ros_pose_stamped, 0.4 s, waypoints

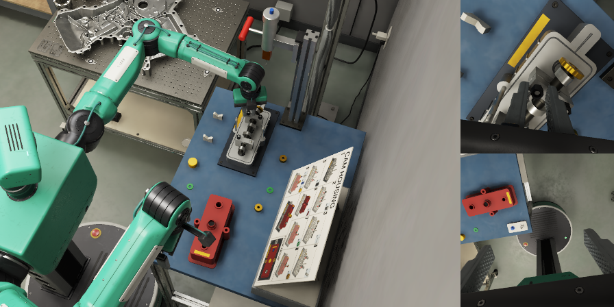R 501 -18 524, 0 0 -100, 0 -100 0, 110. L 469 634 107, 0 0 -100, 89 46 0, 21. Base. Camera 747 -351 1672, -16 45 -88, 94 34 1
right_pose: {position: {x: 0.5008, y: -0.0179, z: 0.5236}, orientation: {x: 1.000, y: 0.000, z: -0.001, w: 0.001}}
right_gripper: {position: 0.1100}
left_pose: {position: {x: 0.4687, y: 0.6336, z: 0.1067}, orientation: {x: -0.520, y: -0.854, z: 0.001, w: 0.001}}
left_gripper: {position: 0.0210}
base: {forward: 0.0000, left: 0.0000, turn_left: 0.000}

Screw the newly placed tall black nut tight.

right_pose: {position: {x: 0.5007, y: -0.0178, z: 0.5236}, orientation: {x: 1.000, y: 0.000, z: 0.000, w: 0.001}}
left_pose: {position: {x: 0.4694, y: 0.6340, z: 0.1074}, orientation: {x: -0.269, y: -0.963, z: -0.003, w: 0.001}}
base: {forward: 0.0001, left: 0.0000, turn_left: -0.001}
